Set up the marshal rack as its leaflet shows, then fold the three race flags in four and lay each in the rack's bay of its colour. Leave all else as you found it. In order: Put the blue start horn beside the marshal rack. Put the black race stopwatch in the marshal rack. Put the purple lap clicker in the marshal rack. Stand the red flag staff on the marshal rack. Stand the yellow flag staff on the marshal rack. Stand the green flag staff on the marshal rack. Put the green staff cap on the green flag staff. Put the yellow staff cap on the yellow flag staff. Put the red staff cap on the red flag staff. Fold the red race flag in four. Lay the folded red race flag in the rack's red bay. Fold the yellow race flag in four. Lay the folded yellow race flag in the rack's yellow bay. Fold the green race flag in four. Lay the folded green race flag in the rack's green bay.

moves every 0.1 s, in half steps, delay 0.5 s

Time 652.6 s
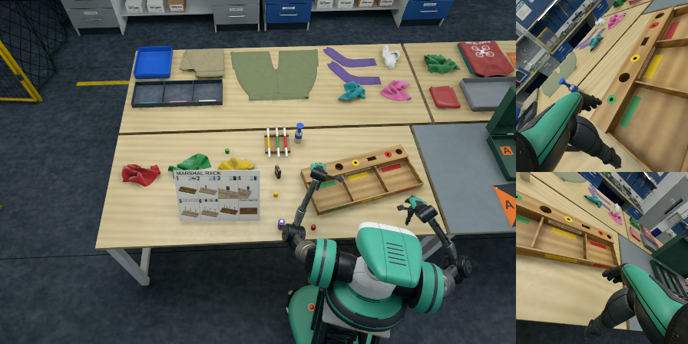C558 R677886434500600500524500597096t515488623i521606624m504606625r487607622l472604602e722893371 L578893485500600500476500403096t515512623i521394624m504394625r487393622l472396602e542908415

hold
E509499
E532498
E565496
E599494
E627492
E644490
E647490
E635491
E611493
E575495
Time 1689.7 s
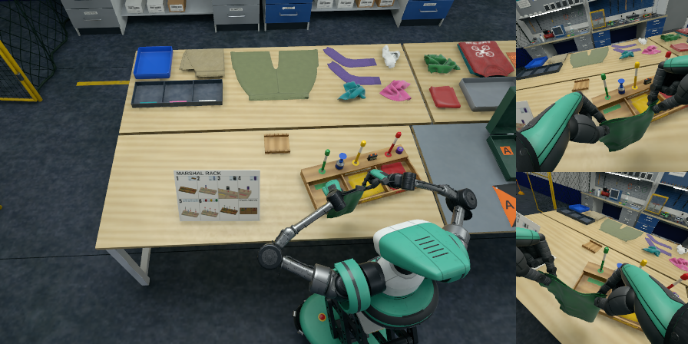C558 R620848448459591488472500596000t515539625i516553626m506545563r490543556l478542551e721846429 L591848439541591512528500404000t514461625i516447626m506455563r490457556l478458551e511832361

hold
hold
hold
hold
hold
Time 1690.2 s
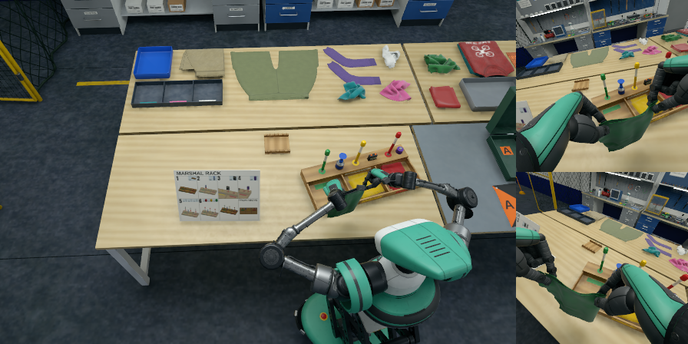C558 R620848448460591488471500596000t515539625i516553626m506545563r490543556l478542551e722846430 L591848439541590512529500404000t514461625i516447626m506455563r490457556l478458551e513832362

hold
hold
hold
hold
hold
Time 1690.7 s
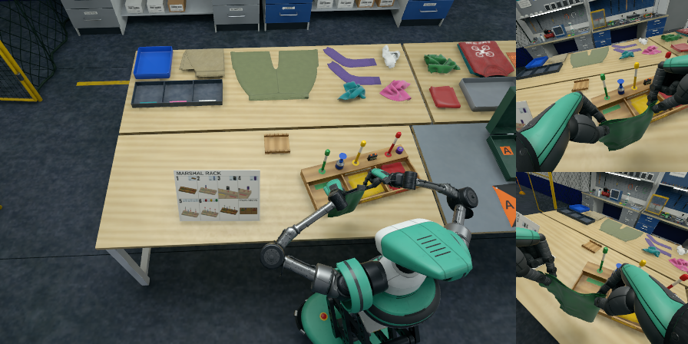C558 R620848448460591488471500596000t515539625i516553626m506545563r490543556l478542551e722846430 L591848439541591512529500404000t514461625i516447626m506455563r490457556l478458551e513832362

hold
hold
hold
hold
hold
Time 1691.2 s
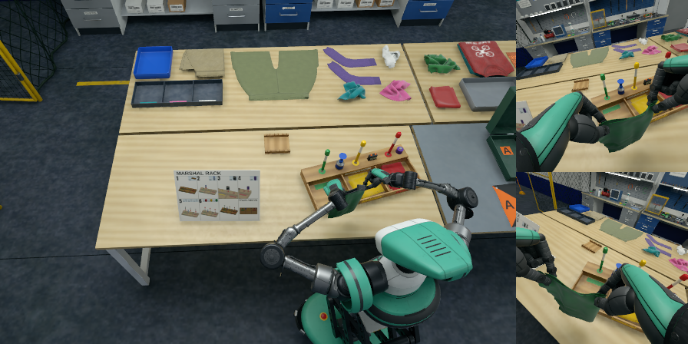C558 R620848448460591488471500596000t515539625i516553626m506545563r490543556l478542551e722846430 L591848439541591512529500404000t514461625i516447626m506455563r490457556l478458551e513832362

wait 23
R503512503 L503512503
R507524506 L506524508
R509534511 L509532511
R509534511 L511530514
R509534511 L509532511
R509530511 L510530509
R509530511 L508530509
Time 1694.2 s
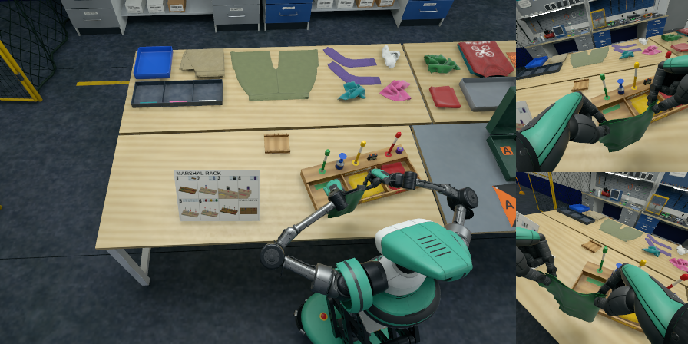C558 R621850449460591488472500596000t515539625i516553626m506545563r490543556l478542551e722847430 L592850440541591512529500404000t514461625i516447626m506455563r490457556l478458551e513832362

R507530511 L507528512
R502522520504500501500 L502522521502500501500
R496516528 L496516528504500501500
R490510533506500502500 L490510533506500502500
R488510532506500502500 L488510532508500502500
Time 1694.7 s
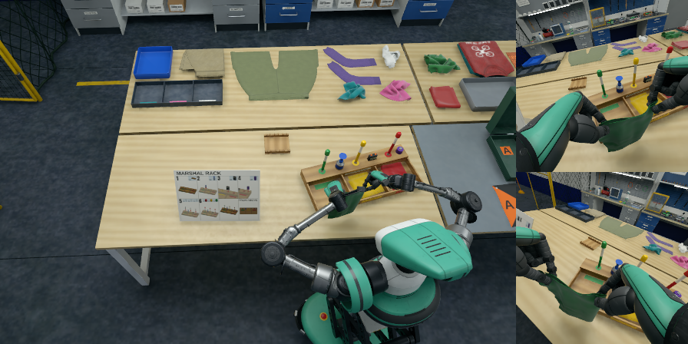C558 R623858451460591488471500596000t515539625i516553626m506545563r490543556l478542551e727850426 L594858443541591512528500404000t514461625i516447626m506455563r490457556l478458551e513835364

R488508532507502504500 L490510533508500502500
R490508533508502502500 L490510533506500502500
R492508533508500502500 L492508533506500502500e504500507
R493508531506500502500 L493508531506500502500
R491510531508500502500 L491510531508500502500
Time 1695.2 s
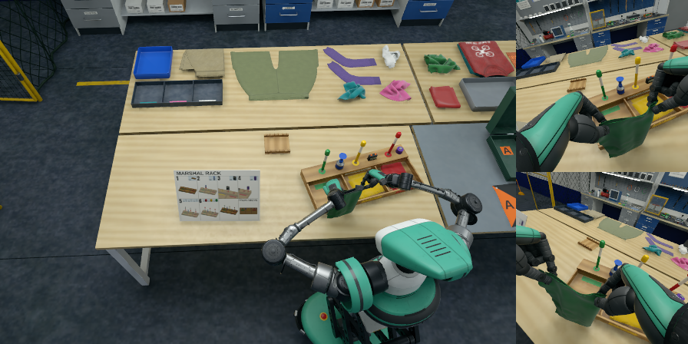C558 R622863458459591491471497596000t515539625i516553626m506545563r490543556l478542551e728853425 L594863449540591514528503404000t514461625i516447626m506455563r490457556l478458551e514838367

R489516530508500502500 L489514530508500502500
R490516533508500502500 L489516530510500503500
R490516533508500502500 L489516530510500503500
R491516531510500503500 L491516531510500503500
R491516529510502503500 L491514531510500501500
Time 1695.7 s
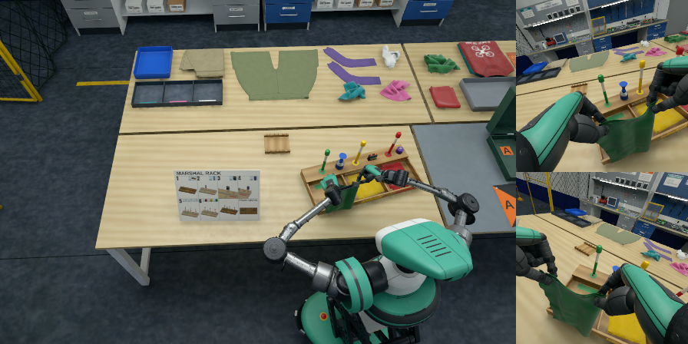C558 R620865466457590496472491596000t515539625i516553626m506545563r490543556l478542551e726854426 L591865458538590519528508404000t514461625i516447626m506455563r490457556l478458551e516839369

R491516529510502503500 L491516531510498501500
R491518529510500503500 L489516528508498502500
R492522527509500505500 L492520525508500502500
R493524523509500505500e501508498 L493524523510500503500
R494528519510500503500 L494526521511500503500e501512502
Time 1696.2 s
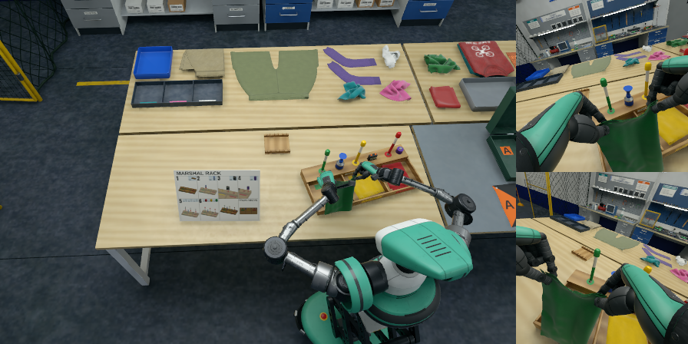C558 R617870474456590502472484595000t515539625i516553626m506545563r490543556l478542551e724857426 L588869466536590526527516405000t514461625i516447626m506455563r490457556l478458551e517842370

R496526520510500503500 L492528519510500503500
R496528520510500503500 L492526520510500503500
R496526522510500503500 L494528521510500501500
R494528521510500503500 L494528521511500503500
R493528523510502503500 L494530519510500503500
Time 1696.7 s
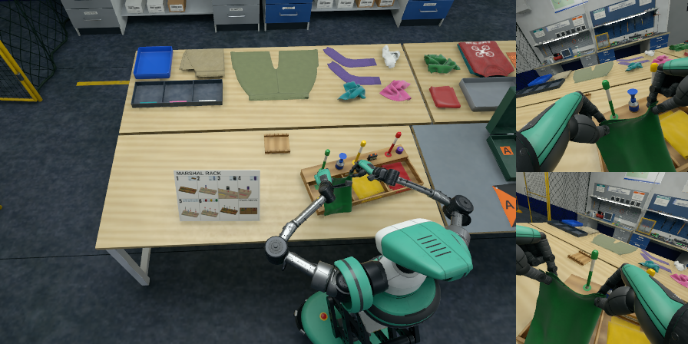C558 R615875482453588509472476593000t515539625i516553626m506545563r490543556l478542551e723860426 L586874473534588532527524407000t514461625i516447626m506455563r490457556l478458551e518845372

R494528519511502503500 L495530515510500503500
R496528513511500503500 L497530511510500503500
R497530510510500503500 L497530511510498503500
R498530508510500503500 L497530511510498501500
R498532508510500503500 L497530511510500501500
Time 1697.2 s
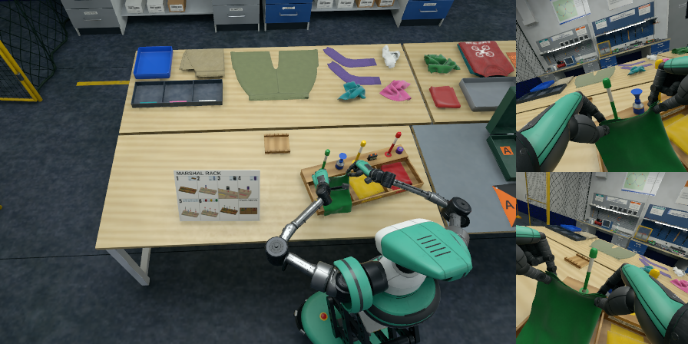C558 R613882487451586516473468591000t515539625i516553626m506545563r490543556l478542551e722864425 L584882479532586540526533409000t514461625i516447626m506455563r490457556l478458551e518849372

R497532510510500503500 L497530511510500503500e506520500
R495532511510500503500 L498530512511500503500e508520500
R495530509510500503500 L497530510510500503500
R498518506 L498520506506500502500
hold
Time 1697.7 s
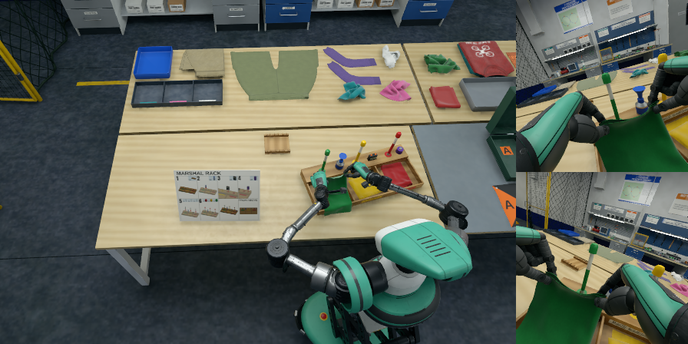C558 R612890491449583523474459588000t515539625i516553626m506545563r490543556l478542551e721869424 L583889482530583547526540412000t514461625i516447626m506455563r490457556l478458551e520855372

hold
R500500500
hold
hold
hold
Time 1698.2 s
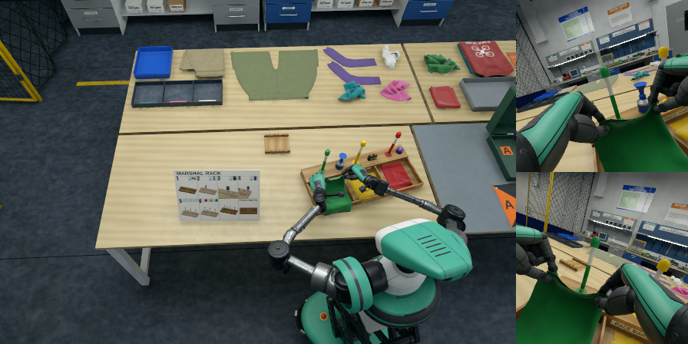C558 R611896493448580529475453585000t515539625i516553626m506545563r490543556l478542551e720874421 L583896485529580552525547415000t514461625i516447626m506455563r490457556l478458551e522860372

hold
R498498506502500501500 L498498506502500501500
R496498513506500502500 L496498513506500502500
R493498517508500502500 L495498517506500502500
R493498517506500502500 L495498517506500502500
R495496517506500502500 L493496517506500502500
R495494517505500504500 L493498517508500502500
R495496515506500502500 L493498517508500502500
R495496515506500502500 L495498515506500502500
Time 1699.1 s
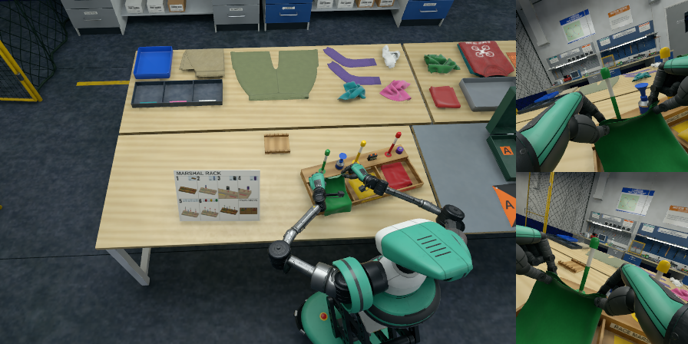C558 R611896495447579531475451583000t515539625i516553626m506545563r490543556l478542551e719874421 L582896487528579554524549416000t514461625i516447626m506455563r490457556l478458551e522861373

R496494513506500502500e494498505 L498494514
R497494511 L498490512504500501500
R498490508504502501500 L497488510
R498490508 L496490507504500501500
R498490508502500501500 L498490508
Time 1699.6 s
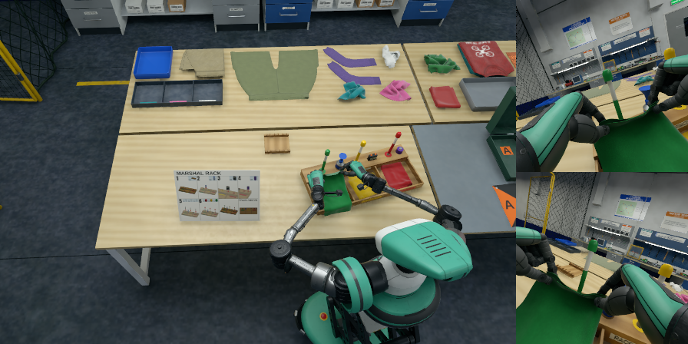C558 R609895499446577534476447581000t515539625i516553626m506545563r490543556l478542551e716875422 L580895491527577558523554419000t514461625i516447626m506455563r490457556l478458551e524863374

R497490510502500501500 L498492508502500499500
R497490510504500501500 L498490508502500499500
R498490508 L498492508502500501500
hold
R499498502
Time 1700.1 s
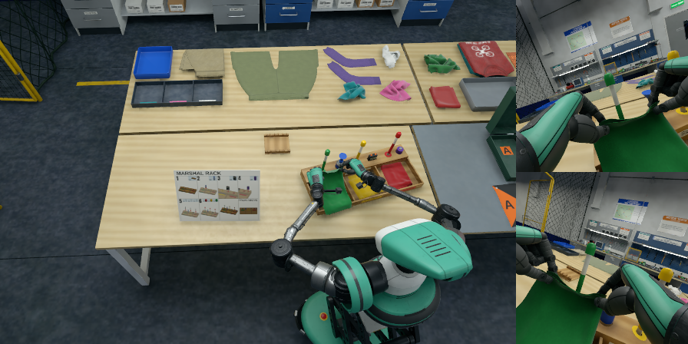C558 R609893502445575537477444580000t515539625i516553626m506545563r490543556l478542551e715875423 L580893494526575560523556420000t514461625i516447626m506455563r490457556l478458551e525863375

hold
hold
hold
hold
hold
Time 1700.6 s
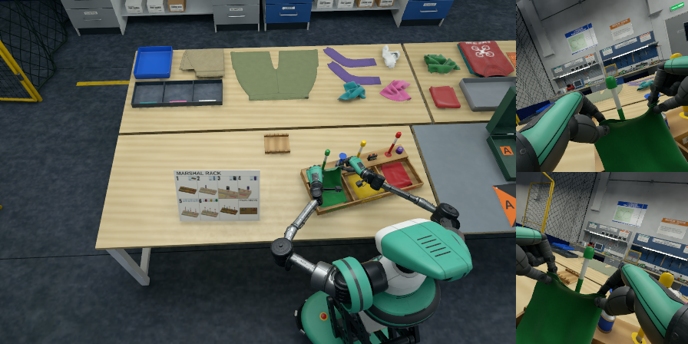C558 R608891504445574538477443579000t515539625i516553626m506545563r490543556l478542551e714875424 L579891496526575561523557421000t514461625i516447626m506455563r490457556l478458551e525863376

hold
hold
L500498500
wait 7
R501508498 L500508500
R501518498 L500518500
R501524498500502500500 L501524498500502500500
R501524498 L498522499
R499522496 L498522499e502508499
R497520495500502500500 L499522498500502500500e502506499
R500516492498502499500 L500516492e497504495
R505512485496502499500 L502512486496502499500
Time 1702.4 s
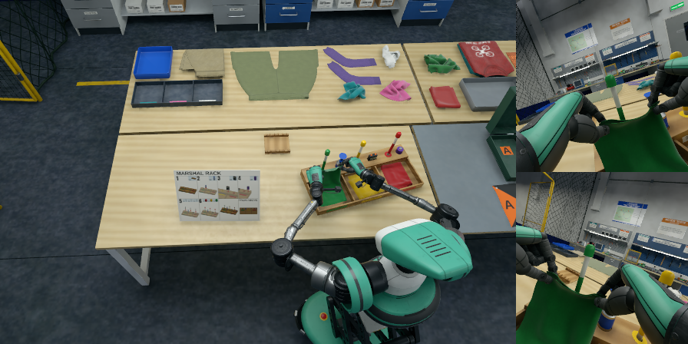C558 R608893504445574538477443579000t515539625i516553626m506545563r490543556l478542551e713876423 L579893496526575561523557421000t514461625i516447626m506455563r490457556l478458551e526864376

R506508481496502499500 L505508483
R505506483496502499500 L505504485496502499500
R505508483494502498500 L503506482494502498500
R505508483494502498500 L503508482494502498500
R506510479494502498500 L506512481494502498500
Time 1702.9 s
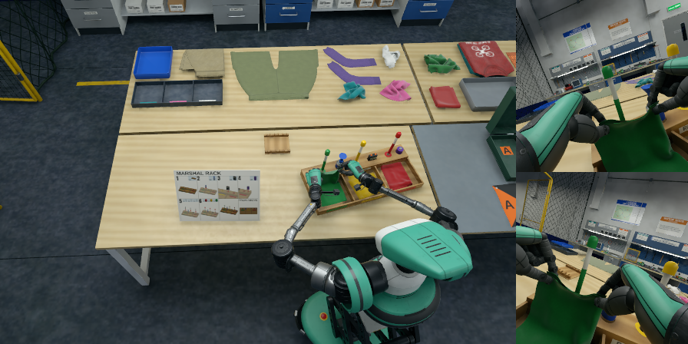C558 R608899503446574539478443579000t515539625i516553626m506545563r490543556l478542551e712879421 L579898495527575561521557421000t514461625i516447626m506455563r490457556l478458551e526866375

R507512477492500498500 L509516478492502498500
R508514475492500498500e514494496 L507516477492502498500
R508516475492502498500e512494495 L507516477492502500500
R507516477492502500500 L506516479492502500500
R507516477492502500500 L506516479492500498500
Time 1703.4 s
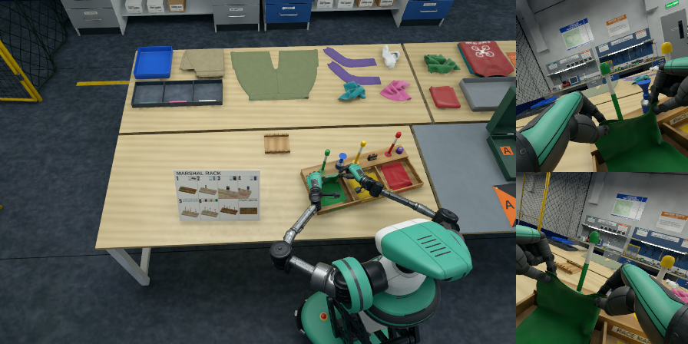C558 R609901499447577537479447582000t515539625i516553626m506545563r490543556l478542551e715880420 L580900491529577557521553418000t514461625i516447626m506455563r490457556l478458551e524865373

R506518479492500498500 L506518481490500497500
R506518481492500498500 L506518481490500497500
R504520480490500497500 L505518483492500498500
R506522481490500497500 L505520483492500498500
R506520481492500498500 L506518481492502500500
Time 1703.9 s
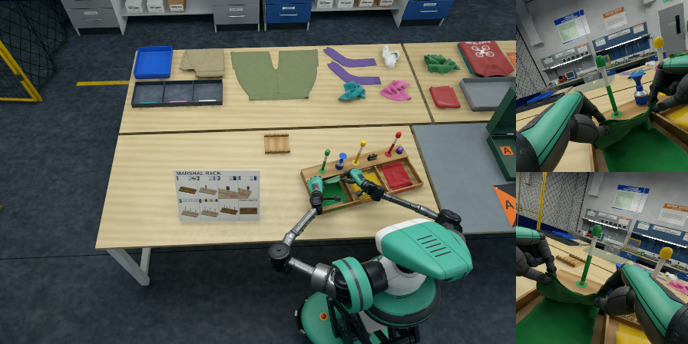C558 R611905492449580532480452585000t515539625i516553626m506545563r490543556l478542551e717880418 L582905485531580552520548414000t514461625i516447626m506455563r490457556l478458551e523864371

R506520481492500498500 L506518481492502500500
R503518482492500498500 L505518483492500498500
R503520484490500497500 L505522483490500497500
R504522487490500497500 L503522484490500497500
R503520489490500497500 L502520486490500497500e497492503
